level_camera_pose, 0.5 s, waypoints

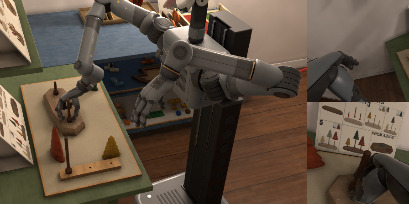R -308 1229 1532, 0 93 -37, -100 -1 -1, 32, tips 16 23 124, 26 70 125, 6 73 124, -13 41 66. L 32 880 1131, 0 100 0, 72 0 69, 96, tips 17 13 122, 29 -106 123, 6 -107 125, -18 -107 121. Camera 1297, 3 59 80, 100 -5 0
R423807633500593463400499499032t500500500i500500500m500500500r500500500 L508720533500600500572500569096t500500500i500500500m500500500r500500500

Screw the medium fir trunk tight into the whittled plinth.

R424809633496593464401501515023t500503500i499491500m500488500
